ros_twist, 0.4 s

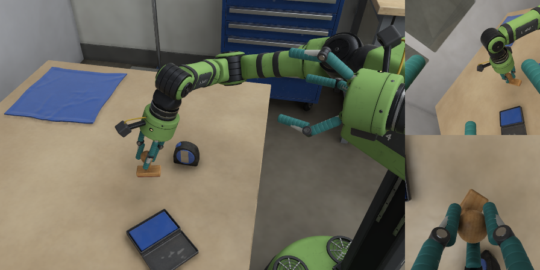R 515 -386 110, 34 -13 -93, 52 -80 30, 28. L 365 -100 430, 34 -93 -13, -91 -29 -28, 102. Camera 731 212 720, -41 -64 -65, -84 54 0

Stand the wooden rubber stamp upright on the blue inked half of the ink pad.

right_twist: {linear: {x: 0.073, y: 0.168, z: -0.016}, angular: {x: -0.01, y: 0.01, z: 0.73}}
right_gripper: {position: 0.015}
left_twist: {linear: {x: 0.000, y: 0.000, z: 0.000}, angular: {x: 0.00, y: 0.00, z: 0.00}}
left_gripper: {position: 0.102}
